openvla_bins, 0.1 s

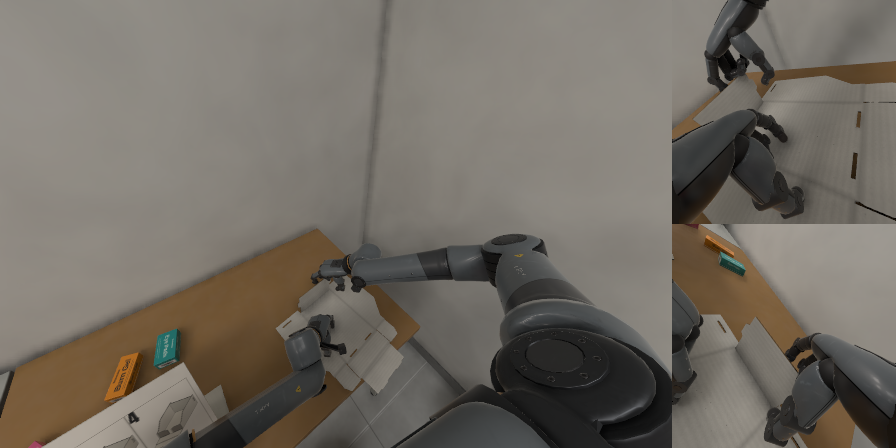R -30 221 811, -12 73 67, -93 -32 17, 38, tips 17 8 116, 27 82 117, 6 44 73, -13 40 67. L -23 370 724, 21 77 61, 1 62 -78, 43, tips 17 -6 120, 27 -88 122, 6 -43 75, -13 -40 67. Base. Camera 760, 0 -77 -63

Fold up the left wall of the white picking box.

128 128 128 128 128 128 104 128 128 128 128 128 128 128 128 128 128 128 128 128 128 128 128 128 128 113 128 128 128 128 128 128 128 128 128 128 128 128 128 128 128
